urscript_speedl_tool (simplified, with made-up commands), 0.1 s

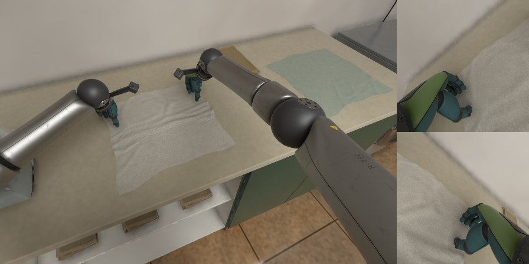R -18 530 638, 0 100 -1, -43 1 90, 41, tips 15 19 124, 21 75 126, 4 75 125, -13 75 121, -28 76 109. L -298 531 505, -1 100 -1, 43 -1 -90, 41, tips 15 -19 124, 21 -76 126, 4 -75 126, -12 -74 122, -27 -76 109. Camera 547, 0 77 64, 100 0 0

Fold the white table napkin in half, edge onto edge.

right: speedl(in_tool([0.005, -0.053, -0.088, 0.00, 0.00, 0.00]), a=5)
right: rq_move(147)
right: set_thumb([0.000, 0.000, 0.000])
right: set_index([0.000, -0.006, -0.011])
right: set_middle([0.000, 0.000, 0.000])
right: set_ring([0.000, 0.000, 0.000])
right: set_little([0.000, 0.000, 0.000])
left: speedl(in_tool([0.005, 0.049, -0.082, 0.00, 0.00, 0.00]), a=5)
left: rq_move(145)
left: set_thumb([0.000, 0.000, 0.000])
left: set_index([0.000, 0.000, 0.000])
left: set_middle([0.000, 0.000, 0.000])
left: set_ring([0.000, 0.000, 0.000])
left: set_little([0.000, 0.000, 0.000])
